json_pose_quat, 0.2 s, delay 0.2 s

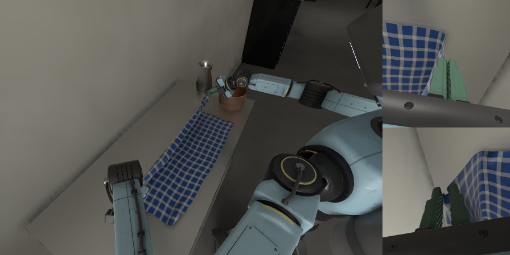R 660 147 173, 54 55 -64, -45 -45 -77, 12. L 212 616 177, 28 19 -94, 66 68 33, 2. Camera -74 482 743, 65 -20 -73, -30 -96 -1
{"right": {"position": [0.660, 0.147, 0.173], "rotation": [0.393, -0.836, 0.345, -0.163], "gripper": 0.012}, "left": {"position": [0.212, 0.616, 0.177], "rotation": [0.094, 0.376, 0.910, 0.144], "gripper": 0.002}}

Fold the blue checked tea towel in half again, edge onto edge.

{"right": {"position": [0.649, 0.132, 0.150], "rotation": [0.352, -0.854, 0.354, -0.144], "gripper": 0.006}, "left": {"position": [0.201, 0.597, 0.154], "rotation": [0.078, 0.382, 0.914, 0.116]}}
